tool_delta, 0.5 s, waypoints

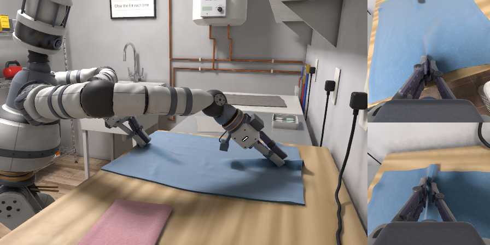R 251 295 715, 76 65 2, -16 22 -96, 8. L -127 295 853, 68 68 -29, -55 21 -81, 4. Camera 322, 0 26 96, 100 -1 0

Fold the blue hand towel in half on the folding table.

R518504486498500498499 L518498485493501498496
